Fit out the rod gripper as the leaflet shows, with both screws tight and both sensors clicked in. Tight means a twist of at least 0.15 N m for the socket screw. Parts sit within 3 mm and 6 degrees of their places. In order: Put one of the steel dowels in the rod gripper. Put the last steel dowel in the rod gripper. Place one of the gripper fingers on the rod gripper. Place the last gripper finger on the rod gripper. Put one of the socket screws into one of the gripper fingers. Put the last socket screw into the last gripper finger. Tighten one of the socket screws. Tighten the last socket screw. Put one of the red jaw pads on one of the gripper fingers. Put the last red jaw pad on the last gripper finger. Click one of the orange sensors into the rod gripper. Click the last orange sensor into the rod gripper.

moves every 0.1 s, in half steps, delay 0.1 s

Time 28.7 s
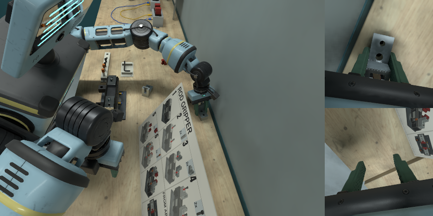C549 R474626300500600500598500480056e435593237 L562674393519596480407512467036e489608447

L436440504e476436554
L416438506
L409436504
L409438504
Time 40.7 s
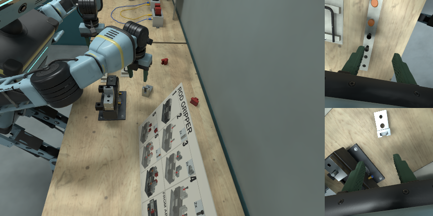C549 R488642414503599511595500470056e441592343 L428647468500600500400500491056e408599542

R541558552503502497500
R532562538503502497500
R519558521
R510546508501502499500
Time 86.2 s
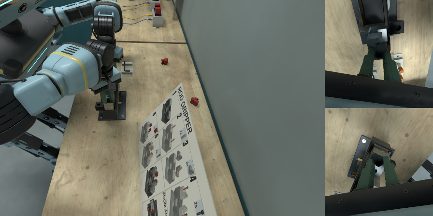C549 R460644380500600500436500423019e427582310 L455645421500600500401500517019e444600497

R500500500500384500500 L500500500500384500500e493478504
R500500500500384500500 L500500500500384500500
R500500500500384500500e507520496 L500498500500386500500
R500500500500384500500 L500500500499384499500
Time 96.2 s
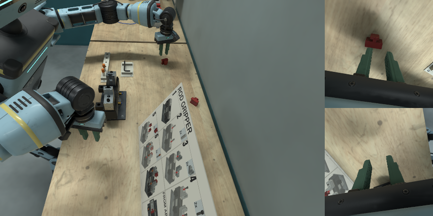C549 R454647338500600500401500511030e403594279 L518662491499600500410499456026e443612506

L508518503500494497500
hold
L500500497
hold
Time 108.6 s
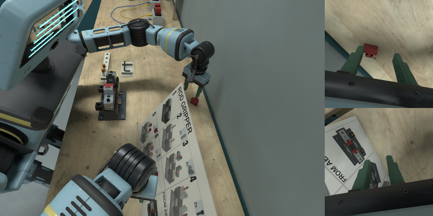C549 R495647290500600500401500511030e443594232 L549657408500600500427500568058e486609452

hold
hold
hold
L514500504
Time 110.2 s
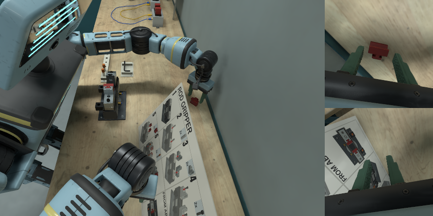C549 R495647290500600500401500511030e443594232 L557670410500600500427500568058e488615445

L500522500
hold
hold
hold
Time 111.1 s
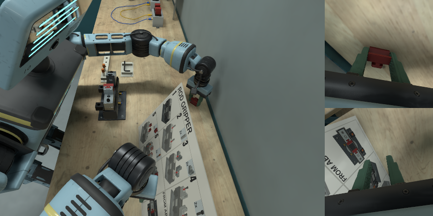C549 R495647290500600500401500511030e443594232 L557675410500600500427500568039e488618445

hold
L496488498500498500500
L486468496500492500500
L469446493500482500500
L447432486500468500500
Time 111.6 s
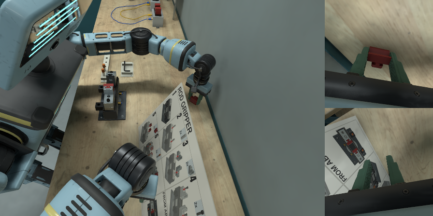C549 R495647290500600500401500511030e443594232 L555670409500600500424500565039e488616447

L430424482500460500500
L426420481500458500500
L425420479499458501500
L426420481500458503500
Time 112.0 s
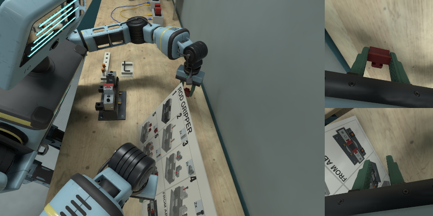C549 R495647290500600500401500511030e443594232 L540654406501600500408501540039e484609457

L426422481500458503500e482452519
L426422478499458501500
L428430471499460501500
L433440458500466503500
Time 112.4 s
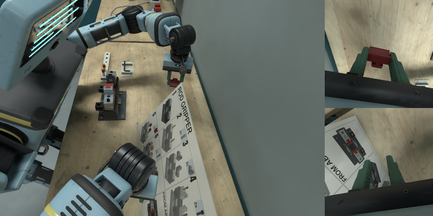C549 R495647290500600500401500511030e443594232 L524637401501600500401501510039e480599462

L439454444501474501500
L447470435500484500500
L454484431499490501500
L464494430
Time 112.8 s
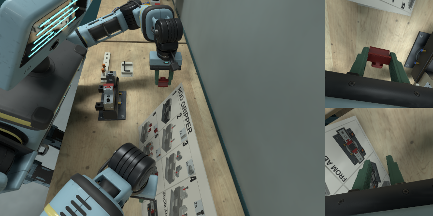C549 R495647290500600500401500511030e443594232 L512629389501600500400501493039e480593458

L468500429
L468502429
L468502429e508484447
L470502428
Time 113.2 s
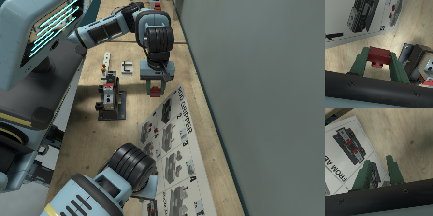C549 R495647290500600500401500511030e443594232 L505628374500600500400500492039e483590447

L472502433
L475502442
L484502461
L492502483
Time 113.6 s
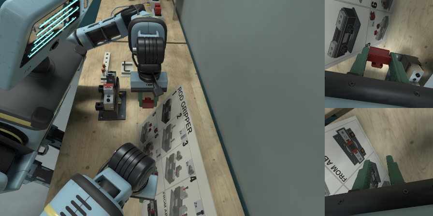C549 R495647290500600500401500511030e443594232 L499629360500600500400500492039e484588436

hold
hold
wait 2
B499501500
B497503500
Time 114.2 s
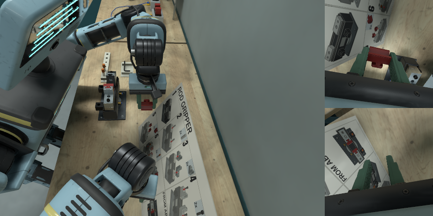C549 R495647290500600500401500511030e443594232 L498629359500600500400500492039e484588434

B492508500
L499498501 B487514500
B481520500
B476525500
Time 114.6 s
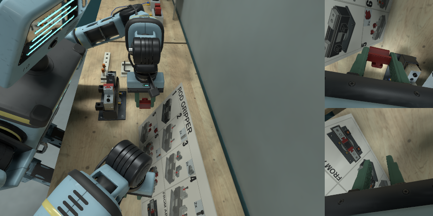C549 R492647293500600500401500511030e440594235 L496629362500600500400500492039e481588437

B472529500
B470532500
B468534500
B466535500
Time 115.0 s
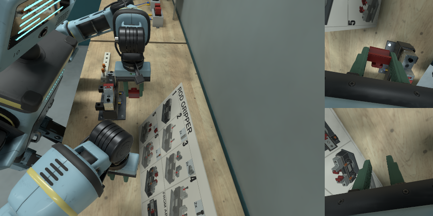C549 R481647306500600500401500511030e429594247 L484629375500600500400500492039e470588450

B466536500
B467535500
B469533499
B471530499
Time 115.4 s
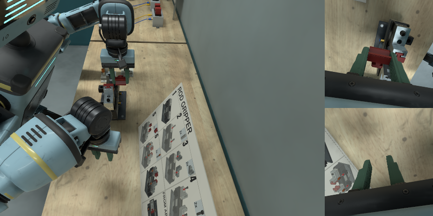C549 R466647322500600500401500511030e415594263 L470629391500600500400500492039e456588466

B475526500
B479522500
B484517500
B489511500
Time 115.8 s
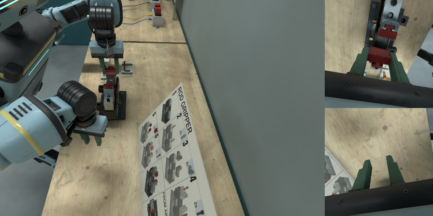C549 R455647334500600500401500512030e404594275 L459629403500600500400500492039e445588478

B495506500
hold
hold
hold
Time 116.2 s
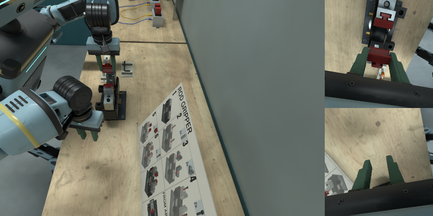C549 R453647337500600500401500512030e401594279 L456629406500600500400500492039e442588481

hold
hold
hold
hold
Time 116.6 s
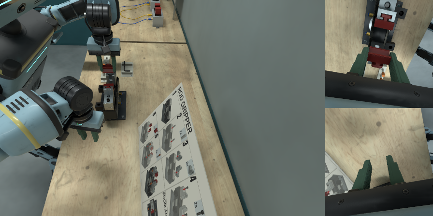C549 R453647337500600500401500512030e402594279 L457629406500600500400500492039e443588481

L501514501
L503526503
L503522503
hold
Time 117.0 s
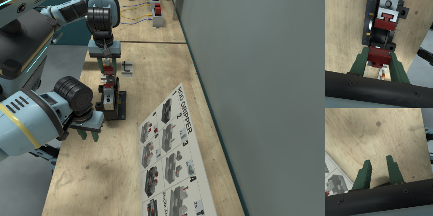C549 R453647337500600500401500512030e401594279 L457632407500600500400500492039e443589482

hold
hold
L499506499500498500500
L499512499
L500514500500498500500
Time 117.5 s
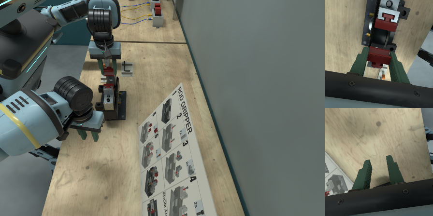C549 R453647337500600500401500512030e401594279 L457634406500600500400500491039e443590482

L500510500
L500506503
hold
L500502506
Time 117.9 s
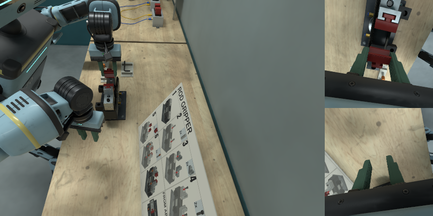C549 R453647337500600500401500512030e401594279 L457635407500600500400500491039e444591482

L500502506
L500506503500500500500
L501508501
L500506500
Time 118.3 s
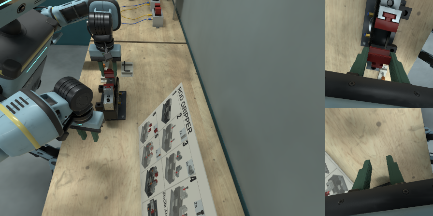C549 R453647337500600500401500512030e401594279 L457636407500600499400500490039e444592483

L500504500
hold
hold
L500514500
L500528500
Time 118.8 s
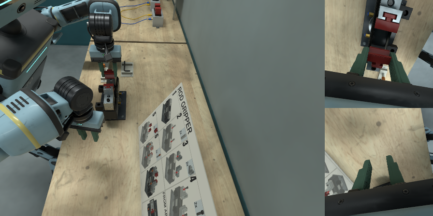C549 R453647337500600500401500512030e401594279 L457637407500600499400500491039e444592483

L500530500
L501524499
L499514499
L499506499
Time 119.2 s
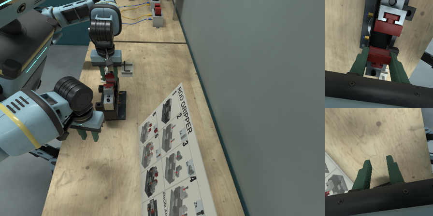C549 R453647337500600500401500512030e401594279 L457642407500600499400500491039e445595483

hold
hold
L500502500500500500519
hold
hold
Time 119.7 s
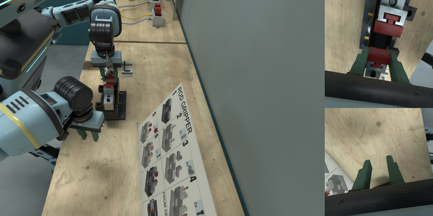C549 R453647337500600500401500512030e401594279 L457643407500600500400500491040e445595483

hold
L500488500
L500470500
L495454510500514500500
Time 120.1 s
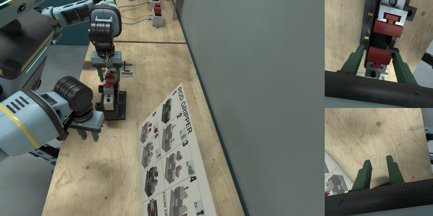C549 R453647337500600500401500512030e401594279 L457642407500600500400500491058e445595483

L484446530500538500500
L472454558500560500500
L462470586500576500500e482498581
L454486601500582500500
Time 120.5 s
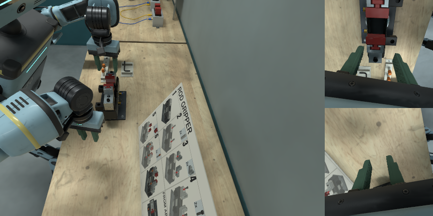C549 R453647337500600500401500512030e401594279 L454632413500600499401500516058e443592489

L452498605501584499500e465506604
L455514597503582500500e462512596
L460530584503576500500e466526585
L468548569501572501500
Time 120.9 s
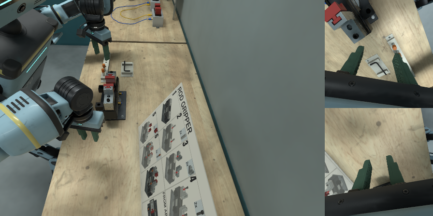C549 R453647337500600500401500512030e401594279 L444631434501600499429501570058e436593510

L476564554501566501500
L482574537503558500500
L489576524503548500500
L494568511501536501500
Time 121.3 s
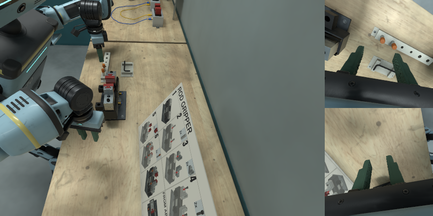C549 R453647337500600500401500512030e401594279 L438644447500600500471501596058e431604522

L498556504500522500500
L501538501500510500500
L500518500500504500500
hold
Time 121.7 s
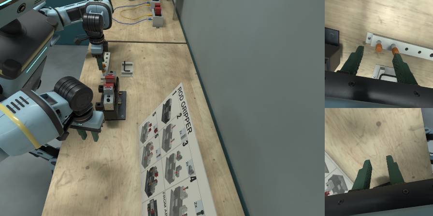C549 R453647337500600500401500512030e401594279 L437656448500600500489500599058e431612524

hold
hold
L500500500500500500470
hold
hold
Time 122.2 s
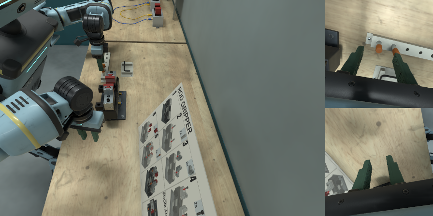C549 R453647337500600500401500512030e401594279 L437657448500600500490500599056e431613525

hold
hold
hold
L500510500e499498501
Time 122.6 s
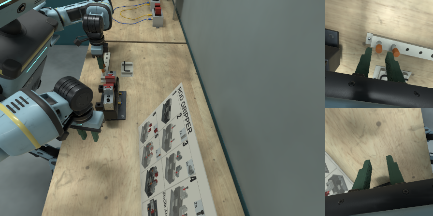C549 R453647337500600500401500512030e401594279 L437657448500600500490500599028e431613525

L501528501
L501538501
L501538501
L503526500
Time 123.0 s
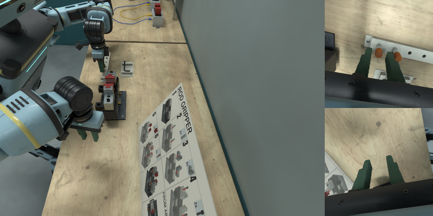C549 R453647337500600500401500512030e401594279 L437663448500600500490500599028e431615525

L500512500
hold
hold
hold
L500500500500500500472
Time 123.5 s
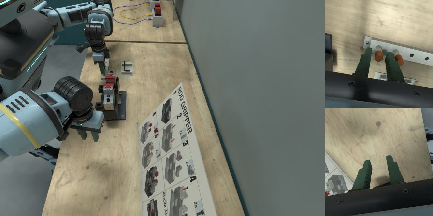C549 R453647337500600500401500512030e401594279 L437665448500600500490500600028e431617525

hold
hold
hold
hold
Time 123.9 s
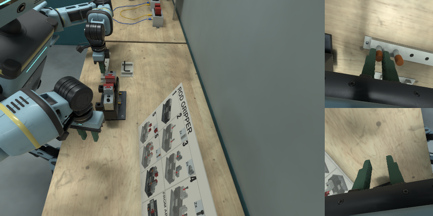C549 R453647337500600500401500512030e401594279 L437665448500600500490500599013e431617525

hold
L500488500
L500470500
L502452493
L502440482500504500500
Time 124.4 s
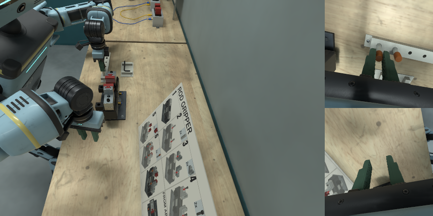C549 R453647337500600500401500512030e401594279 L438661448500600500490500599013e431615525

L505438455500508500500e529456455
L510442421500512500500
L514454396500514500500
L514466385500514500500
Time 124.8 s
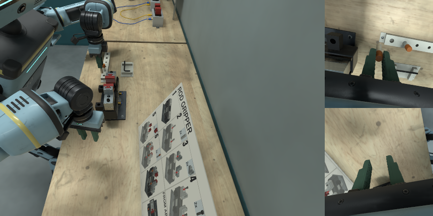C549 R453647337500600500401500512030e402594279 L439648436500600500497500600013e437607515

L516476383500514500500e537474383
L516480383500514500500
L514486387499514499500
L514490393499512499500
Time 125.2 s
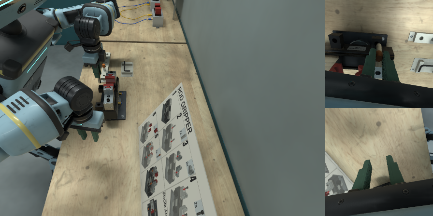C549 R453647337500600500401500512030e402594279 L443643411499600501507499600013e445601489

L514494399499512499500
L513500404499512499500
L511512426499510499500
L509524457
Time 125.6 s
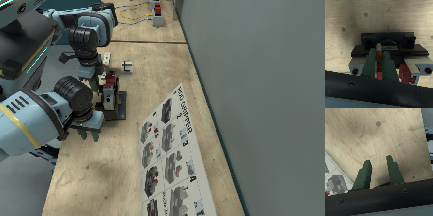C549 R453647337500600500401500512030e402594279 L445642389500600501516499599013e447600467

L505526482497502500500
L503514494
hold
hold
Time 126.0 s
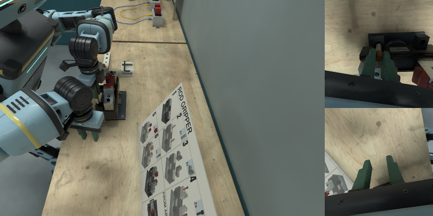C549 R453647337500600500401500512030e402594279 L446646385500600500518500598013e447603462

hold
L501510501
L501518501503498500500
L501518499503484500500
L500512497500470500500e499494499
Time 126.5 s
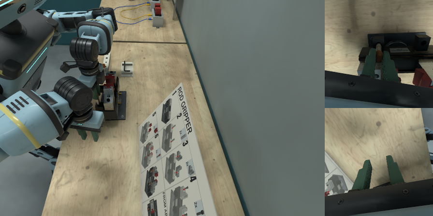C549 R453647337500600500401500512030e401594279 L446648385500600500517500599013e447604462

L500510500500464500500
L501512501500464500500
L500516500500478500500
L500522500
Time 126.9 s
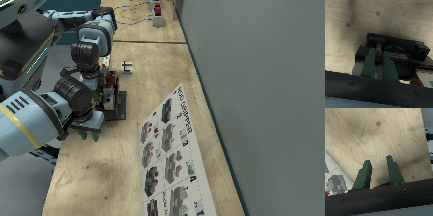C549 R453647337500600500401500512030e401594279 L446651385500600501493499600013e447603462

L500520500
L500516500
L500518500
L500524500
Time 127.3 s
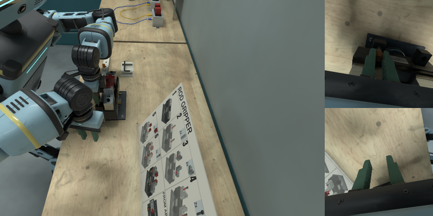C549 R453647337500600500401500512030e401594279 L446653385500600501490499599013e447605462

hold
hold
L501512501
L501504501
L501498501
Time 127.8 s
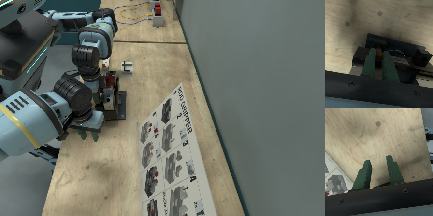C549 R453647337500600500401500512030e402594279 L446654385500600500490500599013e447605462

L501496501
L501494501
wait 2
L501494501500500500515
hold
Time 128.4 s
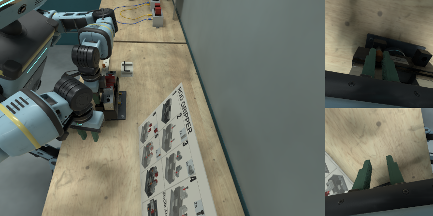C549 R453647337500600500401500512030e401594279 L446654385500600500490500599015e447605462

L500496500
hold
L499490499
L500470500
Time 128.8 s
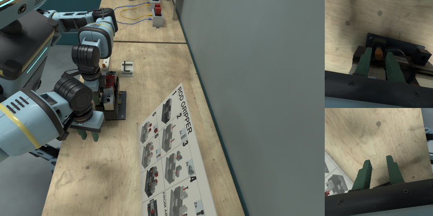C549 R453647337500600500401500512030e402594279 L446653385500600500490500599028e447604462

L498462518
L493468552
L490482584
L486500607
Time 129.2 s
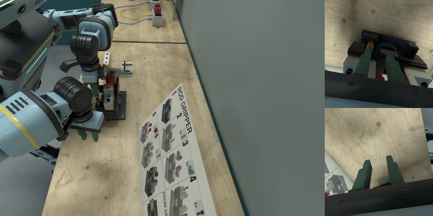C549 R453647337500600500401500512030e401594279 L445646392500600500490500599028e447601467

L484514617
L484518620e485512618
L484518620
L484518620
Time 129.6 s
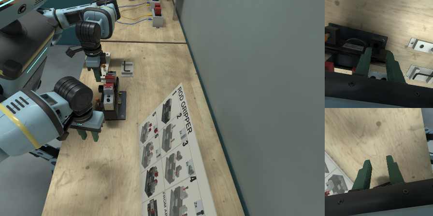C549 R453647337500600500401500512030e401594279 L442648417500600500490500599028e446603491

L485518621
L485518621e444520618
L484520617e433522611
L486524610e427522604
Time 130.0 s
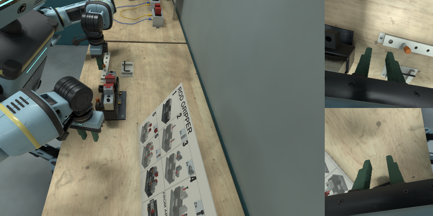C549 R453647337500600500401500512030e401594279 L439652443500600500490500599028e436608516

L488534586
L493544546
L498546515
L501544504
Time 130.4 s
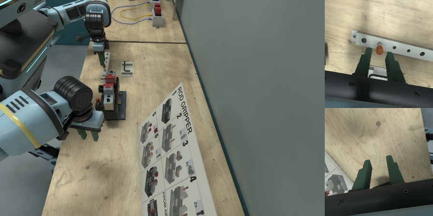C549 R453647337500600500401500512030e401594279 L436660458500600500490500599028e423613533

L501530501
L500514500
hold
hold
